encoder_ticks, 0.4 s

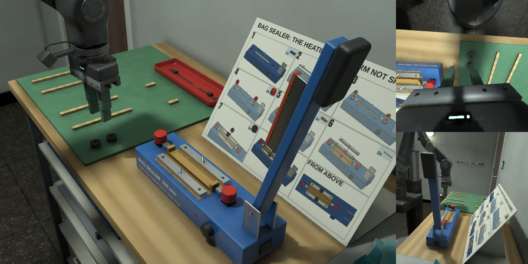R joints -98 31 99 -1 50 -4, 65 432 116, 1 1 -100, -98 -21 -1, 34. Torso joints 472. Base. Camera 816 198 571, -70 45 -55, 53 85 1
931,2399,3170,2042,2619,2005,34,472,0,0,2048

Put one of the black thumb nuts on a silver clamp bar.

885,2413,3197,2046,2579,1873,34,472,0,0,2048
